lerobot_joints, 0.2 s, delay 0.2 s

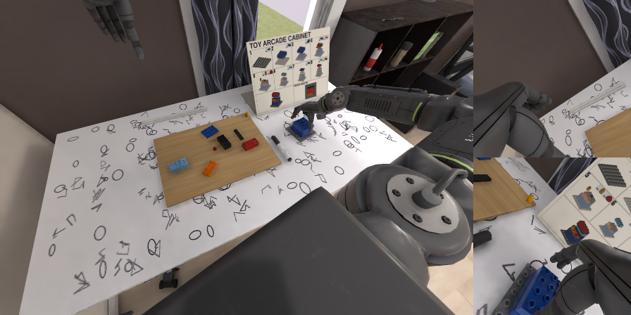R joints 91 98 -115 91 99 -29 -13, 414 -562 771, 0 2 -100, 100 0 0, 80, tips 12 -7 104, 20 86 105, 5 86 105, -8 34 55, -18 33 50. L joints 125 1 -99 68 91 -81 67, 562 -82 1120, 0 0 -100, -100 0 0, 81, tips 13 10 103, 18 -89 104, 3 -90 105, -11 -90 102, -24 -88 86. Torso joints 619. Base. Head -33 55. Camera 113 -42 1279, 48 -32 -82, -55 -84 0
{"right_j1.pos": 90.7, "right_j2.pos": 98.1, "right_j3.pos": -114.5, "right_j4.pos": 91.5, "right_j5.pos": 98.8, "right_j6.pos": -29.3, "right_j7.pos": -12.9, "right_grip.pos": 100, "right_thumb_x.pos": 12.2, "right_thumb_y.pos": -7.1, "right_thumb_z.pos": 104.3, "right_index_x.pos": 20.2, "right_index_y.pos": 86.1, "right_index_z.pos": 105.4, "right_middle_x.pos": 5.0, "right_middle_y.pos": 85.5, "right_middle_z.pos": 105.0, "right_ring_x.pos": -8.0, "right_ring_y.pos": 34.0, "right_ring_z.pos": 54.7, "right_little_x.pos": -17.9, "right_little_y.pos": 32.6, "right_little_z.pos": 49.8, "left_j1.pos": 124.8, "left_j2.pos": 0.9, "left_j3.pos": -98.8, "left_j4.pos": 67.8, "left_j5.pos": 91.3, "left_j6.pos": -81.0, "left_j7.pos": 67.0, "left_grip.pos": 100, "left_thumb_x.pos": 12.6, "left_thumb_y.pos": 10.3, "left_thumb_z.pos": 103.3, "left_index_x.pos": 17.7, "left_index_y.pos": -89.1, "left_index_z.pos": 104.2, "left_middle_x.pos": 3.4, "left_middle_y.pos": -89.6, "left_middle_z.pos": 105.2, "left_ring_x.pos": -10.6, "left_ring_y.pos": -90.1, "left_ring_z.pos": 102.1, "left_little_x.pos": -23.7, "left_little_y.pos": -87.9, "left_little_z.pos": 85.7, "t1.pos": 619.0, "forward.pos": 0.0, "left.pos": 0.0, "turn_left.pos": 0.0, "pan.pos": -33.2, "tilt.pos": 54.6}

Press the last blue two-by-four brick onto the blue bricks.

{"right_j1.pos": 90.9, "right_j2.pos": 98.4, "right_j3.pos": -113.6, "right_j4.pos": 91.8, "right_j5.pos": 98.4, "right_j6.pos": -30.5, "right_j7.pos": -12.4, "right_grip.pos": 96, "right_thumb_x.pos": 12.2, "right_thumb_y.pos": -4.2, "right_thumb_z.pos": 104.3, "right_index_x.pos": 20.2, "right_index_y.pos": 84.1, "right_index_z.pos": 105.4, "right_middle_x.pos": 4.9, "right_middle_y.pos": 82.5, "right_middle_z.pos": 105.0, "right_ring_x.pos": -8.0, "right_ring_y.pos": 34.1, "right_ring_z.pos": 55.0, "right_little_x.pos": -17.8, "right_little_y.pos": 32.6, "right_little_z.pos": 49.9, "left_j1.pos": 124.8, "left_j2.pos": 0.9, "left_j3.pos": -98.8, "left_j4.pos": 67.8, "left_j5.pos": 91.3, "left_j6.pos": -81.0, "left_j7.pos": 67.0, "left_grip.pos": 100, "left_thumb_x.pos": 12.6, "left_thumb_y.pos": 10.3, "left_thumb_z.pos": 103.3, "left_index_x.pos": 17.7, "left_index_y.pos": -89.1, "left_index_z.pos": 104.2, "left_middle_x.pos": 3.4, "left_middle_y.pos": -89.6, "left_middle_z.pos": 105.2, "left_ring_x.pos": -10.5, "left_ring_y.pos": -90.1, "left_ring_z.pos": 102.1, "left_little_x.pos": -23.7, "left_little_y.pos": -87.9, "left_little_z.pos": 85.7, "t1.pos": 619.0, "forward.pos": 0.0, "left.pos": 0.0, "turn_left.pos": 0.0, "pan.pos": -33.2, "tilt.pos": 54.6}
